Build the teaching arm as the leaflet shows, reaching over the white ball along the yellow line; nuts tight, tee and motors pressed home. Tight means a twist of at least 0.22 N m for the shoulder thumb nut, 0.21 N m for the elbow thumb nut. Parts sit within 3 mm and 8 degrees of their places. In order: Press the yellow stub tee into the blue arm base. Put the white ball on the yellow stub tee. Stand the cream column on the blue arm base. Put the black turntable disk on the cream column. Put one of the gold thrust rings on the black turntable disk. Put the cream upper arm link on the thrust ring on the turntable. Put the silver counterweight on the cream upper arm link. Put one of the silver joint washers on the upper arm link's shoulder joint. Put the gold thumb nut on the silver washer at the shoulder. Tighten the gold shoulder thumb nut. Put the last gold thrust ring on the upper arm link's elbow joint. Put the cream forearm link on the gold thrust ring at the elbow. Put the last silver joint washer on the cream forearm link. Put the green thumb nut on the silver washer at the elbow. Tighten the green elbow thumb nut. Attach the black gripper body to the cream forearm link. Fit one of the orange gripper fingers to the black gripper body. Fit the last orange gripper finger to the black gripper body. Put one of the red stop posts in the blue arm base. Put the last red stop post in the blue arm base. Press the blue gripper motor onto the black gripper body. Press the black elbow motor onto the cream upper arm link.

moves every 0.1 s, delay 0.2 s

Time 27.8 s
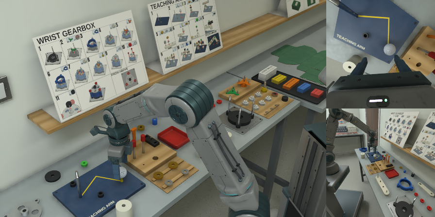C532 R460721493498600501517499599079e515616442

R509503444500491500500
R508504454500492500500
R505507466500494500500
R502507480
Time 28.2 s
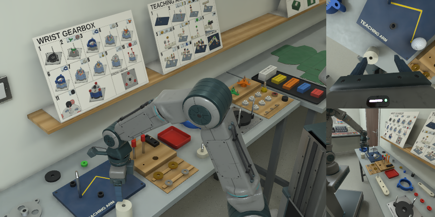C532 R463723470498600502505498600079e524611434

R501504492499499499500
R500501498
hold
hold
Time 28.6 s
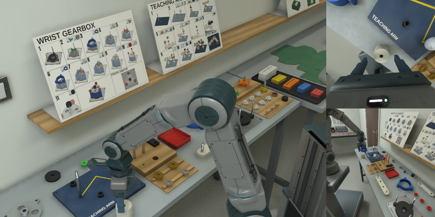C532 R463725465499600501501499600079e524611433

hold
R501511501
R502523501
R502529501
R500525501500500501500
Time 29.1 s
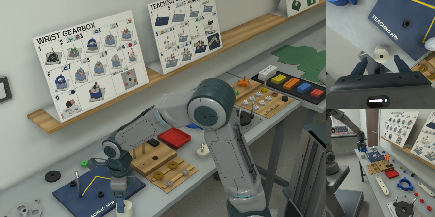C532 R463727465499600501502499600079e521612434

R500515500
hold
hold
hold
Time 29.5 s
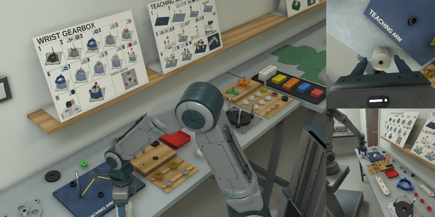C532 R463736465498600501502499600079e517614434

hold
R500500500500500500460
R500500500500500500460
R500500500500500500460
R500500500500500500490
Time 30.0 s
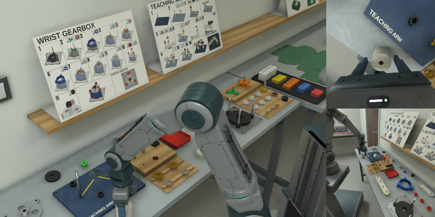C532 R464736465498600501502499600061e517614434

R498494501500500500490
R495484503500500500490
R485472509
R471463517
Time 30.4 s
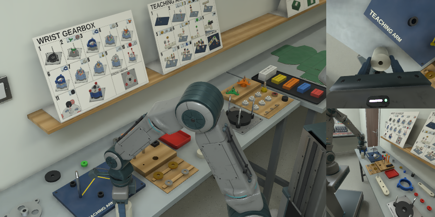C532 R463734465498600501502499600052e517614434

R460457524
R455453527
R455451526
R455451526
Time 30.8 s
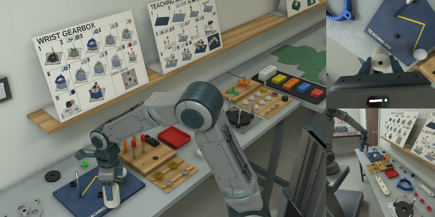C532 R449717474499600501502499600052e515615436

R455455524
R455460523
R461475518
R471496512
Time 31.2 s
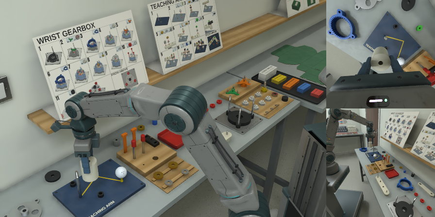C532 R433700483499600501501499600052e508619439

R483509505
R492508501
hold
hold
